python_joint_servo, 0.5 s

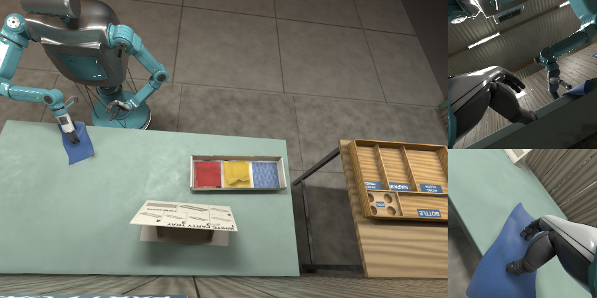R joints 76 23 -83 110 33 -78 65, 504 -9 815, 1 0 -100, 93 35 1, 70, tips 15 4 124, 21 89 125, 4 90 125. L joints 5 34 -60 87 -143 -84 150, 354 129 789, 92 -38 9, 9 0 -100, 60, tips 15 -9 124, 21 -84 125, 4 -84 126. Torso joints 223. Base. Camera 1133 638 2076, -42 11 -90, 0 99 13
right.servo_j([1.327, 0.408, -1.447, 1.912, 0.575, -1.357, 1.141])
right.gripper.move(0.070)
right.move_thumb(0.015, 0.004, 0.124)
right.move_index(0.021, 0.089, 0.125)
right.move_middle(0.004, 0.090, 0.125)
left.servo_j([0.083, 0.597, -1.053, 1.510, -2.491, -1.471, 2.626])
left.gripper.move(0.060)
left.move_thumb(0.015, -0.009, 0.124)
left.move_index(0.021, -0.084, 0.125)
left.move_middle(0.004, -0.084, 0.126)
torso.move(0.223)
base.move(0.000, 0.000, 0.000)

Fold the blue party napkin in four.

right.servo_j([1.297, 0.248, -1.443, 1.846, 0.474, -1.590, 1.396])
right.move_thumb(0.015, 0.005, 0.124)
right.move_middle(0.004, 0.089, 0.126)
left.servo_j([0.083, 0.598, -1.053, 1.513, -2.491, -1.470, 2.625])
